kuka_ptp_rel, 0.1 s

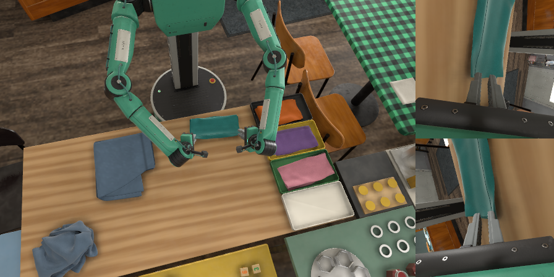R joints 80 20 -107 54 -42 89 -48, 615 -99 58, -62 41 -67, 70 -11 -71, 12. L joints 79 9 -111 34 -47 106 -69, 640 130 59, -71 -21 -67, -70 11 71, 12. Torso joints 657. Base. Camera 1159 -210 1293, -39 13 -91, 25 97 3

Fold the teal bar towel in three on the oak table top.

R: PTP_REL {A1 0.86, A2 0.39, A3 -0.18, A4 0.87, A5 -0.29, A6 -0.79, A7 0.13}
L: PTP_REL {A1 0.84, A2 0.61, A3 0.18, A4 1.45, A5 -0.27, A6 -1.22, A7 0.28}
